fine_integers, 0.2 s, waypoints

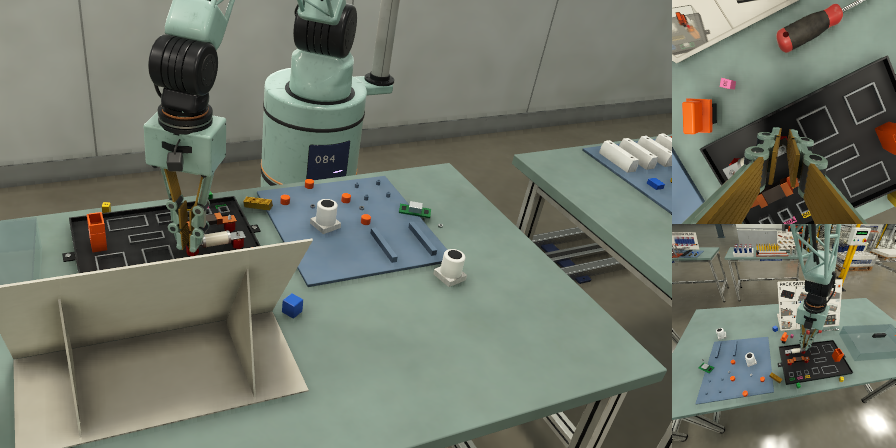R 627 -502 856, 0 0 -100, -57 -82 0, 12. Base. Camera 1671 -719 1617, -74 37 -56, 38 92 10
62707,-50189,85601,30003,-9310,-59,1182,0,0,0

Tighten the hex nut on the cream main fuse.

62687,-50218,85600,30095,-9150,-11,18,1,0,0
